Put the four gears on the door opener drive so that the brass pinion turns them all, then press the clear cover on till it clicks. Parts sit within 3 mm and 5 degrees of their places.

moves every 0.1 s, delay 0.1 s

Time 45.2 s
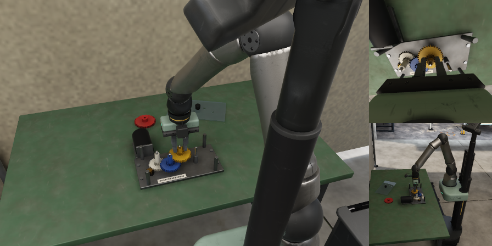C539 R494674437500600500597500523034e535554385

hold
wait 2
R499495500
R499490500
R499485501
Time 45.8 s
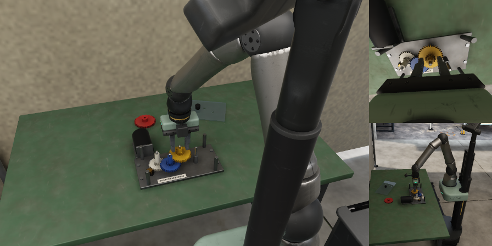C539 R494672437500600500597500523035e535554384

R499483502
R497481505
R495481508
R491485514
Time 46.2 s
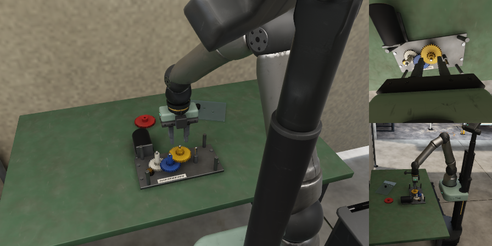C539 R493664439500600500597500523035e537552381

R488490518
R485496522500499500500
R484499525
R483502526
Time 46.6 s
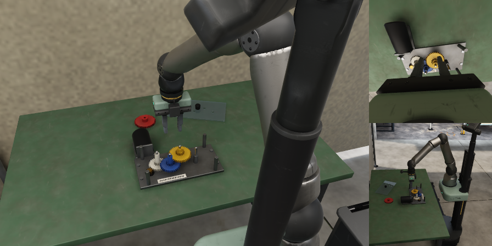C539 R487661447500600500597500524035e535554385

R483503527500499500500
R483503527
R482503529
R482502529
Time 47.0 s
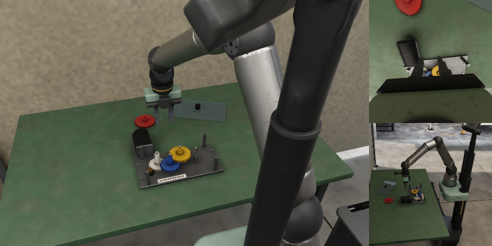C539 R479662460500600500597500525035e529560395

R482502528501499500500
R482502526
R483502525
R483502526500500500500
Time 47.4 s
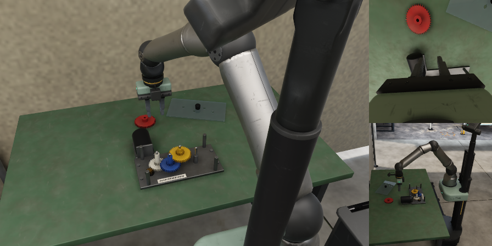C539 R470663473500600500597500525035e521571406

R483502528500499500500
R483503527
R485504525
R486507522
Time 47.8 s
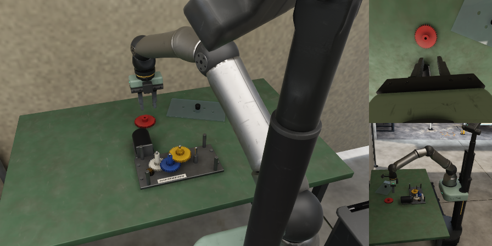C539 R463664485500600500596500526035e515582415

R488512519
R491517514500499500500
R494519509
R496519504
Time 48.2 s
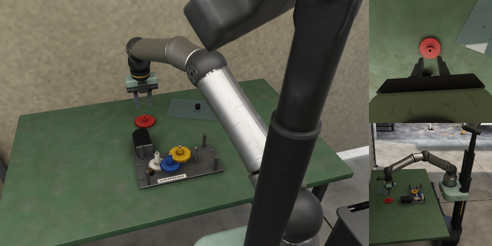C539 R459670491501600500596500527035e511591420

R499518501
R500516501
R500513501
R500507500
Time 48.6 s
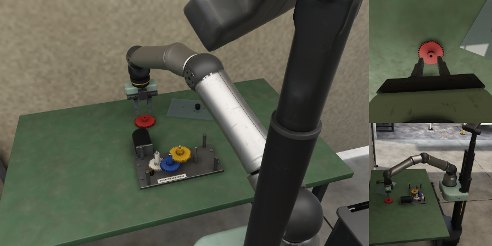C539 R458678492500600500596500527035e510595422

hold
hold
R501502501501500500505
R502505501
R501507500
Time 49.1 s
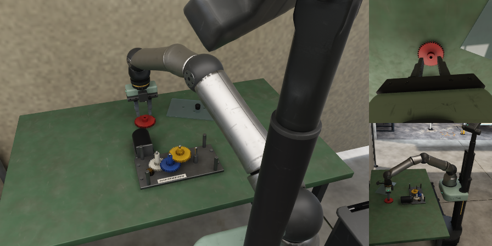C539 R458678492500600500596500527040e510595422

R500509501
R500510501
R501509500500500501500
R501508500
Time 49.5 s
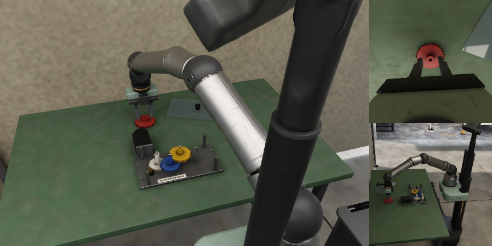C539 R459683492500600501596500527040e510596423

R501507500
R500504500
hold
hold
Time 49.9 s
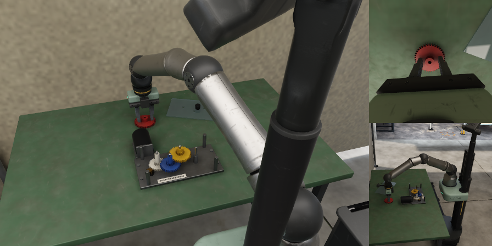C539 R459685492500600501596500527040e510597423

hold
R500500500500500500460
R499500500
hold
hold
